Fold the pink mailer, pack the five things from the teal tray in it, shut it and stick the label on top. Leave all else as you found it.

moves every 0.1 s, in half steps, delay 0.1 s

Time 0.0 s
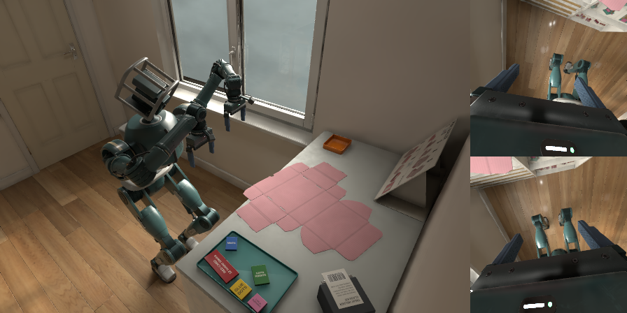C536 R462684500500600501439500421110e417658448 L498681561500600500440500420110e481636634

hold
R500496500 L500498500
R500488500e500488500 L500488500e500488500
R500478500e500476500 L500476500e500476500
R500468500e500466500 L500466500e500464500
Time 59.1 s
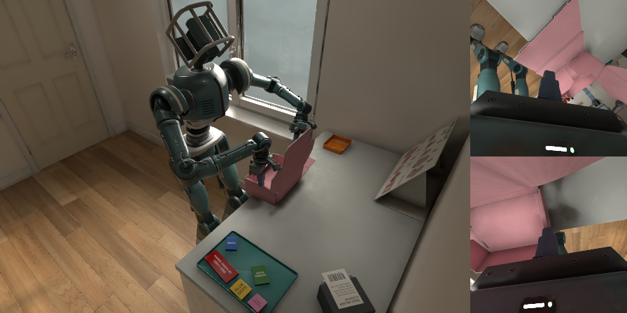C536 R524711485501600500438501422000e455669458 L570719565470576442504441420000e551671660

L533536556478540461500
L534544550479540460500
L532548544481540461500
L522534526487526475500
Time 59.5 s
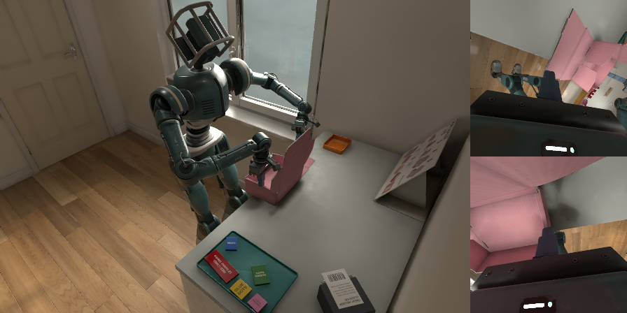C536 R524711485501600500438501422000e455669458 L577726577473574438464433435000e546667667

L509514508495510491500
hold
L500502497
hold
L502502499
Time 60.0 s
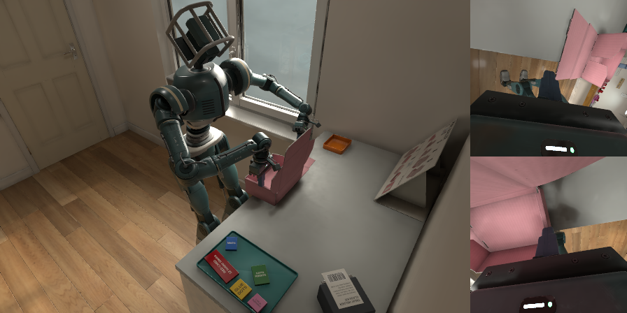C536 R524711485501600500438501422000e455669458 L578729580473573437454433442000e544670667

L501518494
L496552485500502500500
L487564472
L474540456
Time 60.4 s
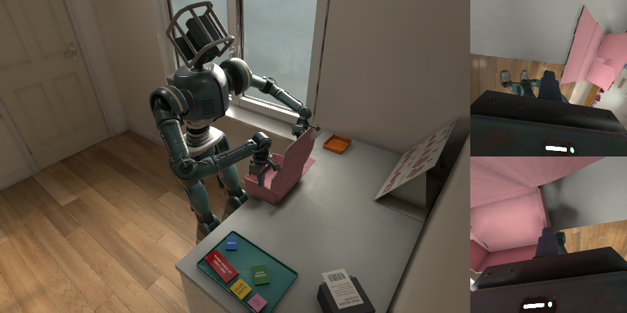C536 R524711485501600500438501422000e455669458 L577736578473573437454433442000e544673665

L468502456
L479464468
L486440477508504501500
L484430474521514503500
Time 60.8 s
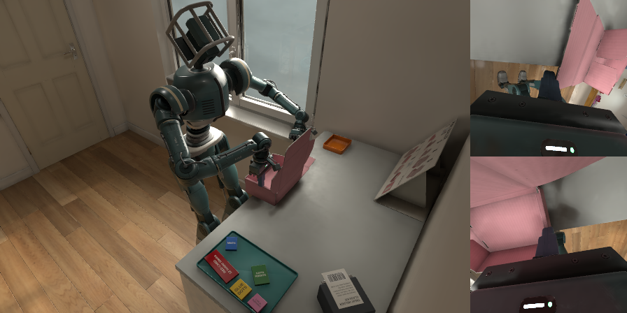C536 R524711485501600500438500422000e455668458 L572732571473574439453434441000e545675663

L480430473532518504500
L481434477537518503500
L479436475532516504514
L472432463522512508510
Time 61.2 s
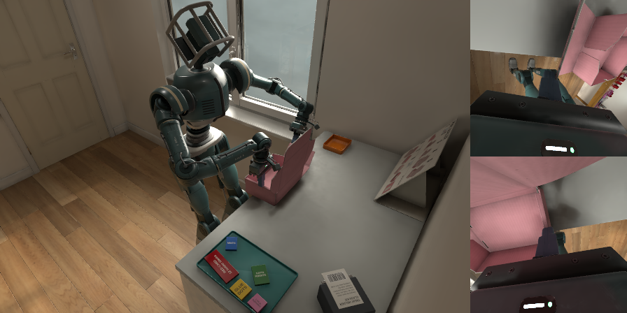C536 R524711485501600500438500422000e455669458 L568717566465586462446449433000e555672654

L466434453513508510525
L459442445509508511500
L454458439507508512529
L454470439507508512500
